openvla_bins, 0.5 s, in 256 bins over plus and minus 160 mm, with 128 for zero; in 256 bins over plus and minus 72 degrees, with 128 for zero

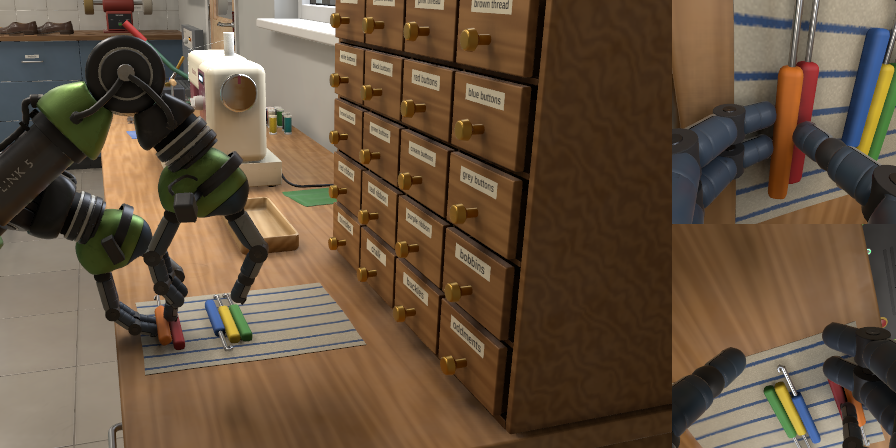R -137 70 783, -1 95 31, -100 0 -4, 47, tips 0 -33 145, 12 32 147, -12 32 147. L -226 117 930, 38 84 40, 88 -46 13, 10, tips 0 14 145, 12 -13 147, -12 -13 146. Base. Camera 426, 1 -95 -31

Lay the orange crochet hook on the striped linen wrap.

128 128 128 128 128 128 96 128 128 128 128 128 128 128 128 128 129 102 121 125 125 138 66 128 141 129 128 115 129 128 115 129 128 128 128
